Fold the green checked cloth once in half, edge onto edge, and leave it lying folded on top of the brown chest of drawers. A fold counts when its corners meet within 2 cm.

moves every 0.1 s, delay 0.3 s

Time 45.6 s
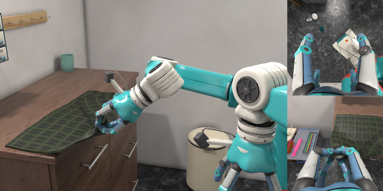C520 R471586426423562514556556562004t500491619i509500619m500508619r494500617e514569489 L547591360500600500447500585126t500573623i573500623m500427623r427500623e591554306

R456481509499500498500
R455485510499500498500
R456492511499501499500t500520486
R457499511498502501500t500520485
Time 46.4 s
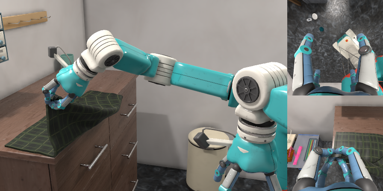C520 R436573434428568513561554559004t500491619i509500619m500508619r494500617e512565481 L547591360500600500447500585126t500573623i573500623m500427623r427500623e591554306

R481511505499501501500
hold
hold
hold
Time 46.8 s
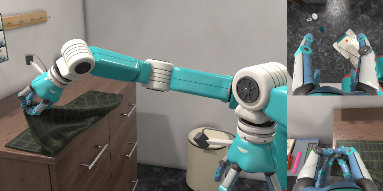C520 R419579437427568513562555556004t500491619i509500619m500508619r494500617e509568474 L547591360500600500447500585126t500573623i573500623m500427623r427500623e591554306

hold
hold
hold
hold
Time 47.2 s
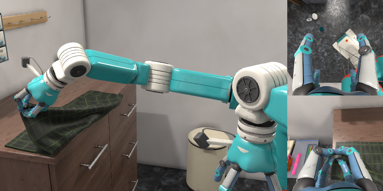C520 R417580438427567513562556555004t500491619i509500619m500508619r494500617e509568474 L547591360500600500447500585126t500573623i573500623m500427623r427500623e591554306

hold
R494510502
R487523504
R486528504499501500500
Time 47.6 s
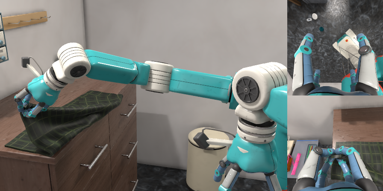C520 R418580438427567513562556555004t500491619i509500619m500508619r494500617e509569474 L547591360500600500447500585126t500573623i573500623m500427623r427500623e591554306

R488525503
R491523503
R492523503500500501500
R493521503
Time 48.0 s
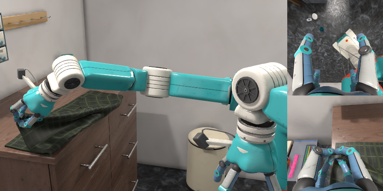C520 R412589439427567513562557554004t500491619i509500619m500508619r494500617e509572472 L547591360500600500447500585126t500573623i573500623m500427623r427500623e591554306

R495519502
R497517502
R498516501
R499509501
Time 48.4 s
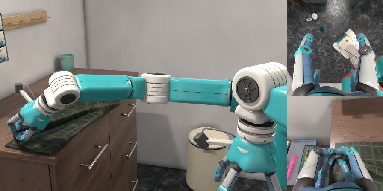C520 R409599440427567513562557554004t500491619i509500619m500508619r494500617e508577470 L547591360500600500447500585126t500573623i573500623m500427623r427500623e591554306

R500501500t500519487i472500477m500473477r524500480
Rt500516490i475500482m500476482r521500485
Rt500514491i477500483m500478484r519500486
R500497501t500509494i484500489m500485490r512500492
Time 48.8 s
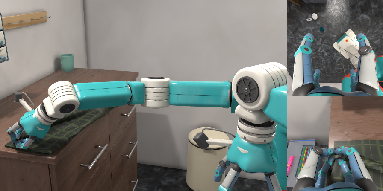C520 R407605440427567513562557554004t500491619i509500619m500508619r494500617e508580470 L547591360500600500447500585126t500573623i573500623m500427623r427500623e591554306

Rt500499500i498500498m500499499r499500500
Rt500492503i508500503m500509503r488500505
R501498500t500491503i510500503m500511504r487500505
Rt500491503i511500504m500511504r486500505
Rt500493501i508500502m500510502r491500502
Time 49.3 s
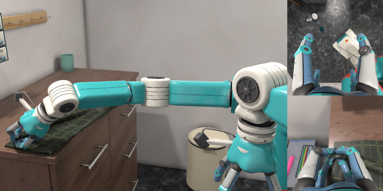C520 R407604440427567513562557554008t500488620i510500620m500510620r492500619e508579470 L547591360500600500447500585126t500573623i573500623m500427623r427500623e591554306

Ri506500500m500510501r494500500
R501498501i503500500m500510501
Rm500509502
Rm500508502
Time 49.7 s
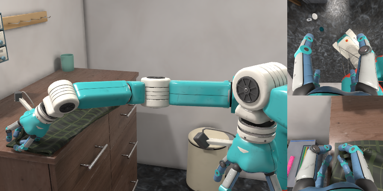C520 R407604440427567513562557554027t500478623i521500624m500519623r479500624e508579470 L547591360500600500447500585126t500573623i573500623m500427623r427500623e591554306

Rm500507502
hold
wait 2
R503486503t500497500i503500500m500510501r497500500
R506472507t500495500i504500500m500512501r496500500
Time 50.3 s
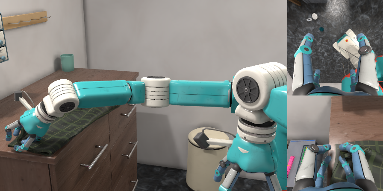C520 R407604440427567513562557554033t500477623i523500623m500523623r477500623e508579470 L547591360500600500447500585126t500573623i573500623m500427623r427500623e591554306

R512465515500502500500t500496500m500508500
R517467522500505500500t500497500i504500499m500500499r497500500
R521470529501506500500m500496499
R524472534501506499500t500498500i503500500m500497500r498500500
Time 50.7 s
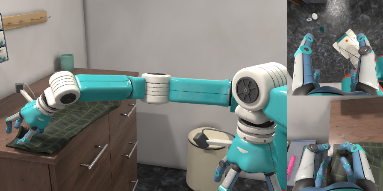C520 R409597442427567513562557554045t500474623i526500623m500532624r474500623e508577471 L547591360500600500447500585126t500573623i573500623m500427623r427500623e591554306

R524477540501506499500m500498500
R523482544501506500500t500498500r498500500
R521488546502506499500
R520492548501506499500i501500500m500501500e520487533
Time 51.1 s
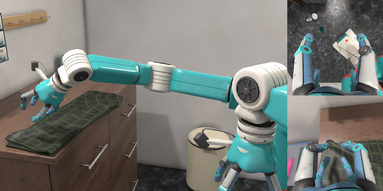C520 R418585455429567520567556549045t500471623i529500623m500530623r472500623e512571483 L547591360500600500447500585126t500573623i573500623m500427623r427500623e591554306

R519495550501505499500r499500500e523486533
R518497552501505500500t500499500i502500500r499500500e526486532
R517499552501505500500i501500500m500501500r499500500
R516498552501505499500t500498500i501500500m500501500r498500500
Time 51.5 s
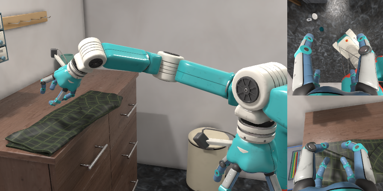C520 R427581476431567528571555544047t500470623i530500623m500530623r470500623e519567498 L547590360500600500447500585126t500573623i573500623m500427623r427500623e591554306

R517497552501505499500t500499500i501500500r499500500
R516497549501505500500
R511498530
R504498511
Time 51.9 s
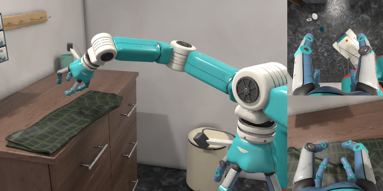C520 R434581498434567534575553540049t500469623i531500623m500531623r469500623e531560511 L547591360500600500447500585126t500573623i573500623m500427623r427500623e591554306

hold
R500499500500501500500
hold
hold
